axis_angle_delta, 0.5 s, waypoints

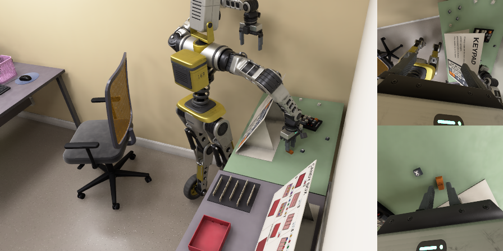R 95 -515 36, 0 1 -100, -100 7 0, 30. L 260 -130 422, 0 0 -100, 0 -100 0, 110. Base. Camera -1010 -1199 1197, 47 64 -61, 74 -66 -12

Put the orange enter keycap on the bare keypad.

right position: 0.0 -0.1 -1.6
left position: 0.0 0.0 0.0
base: 0.0 0.0 0.0
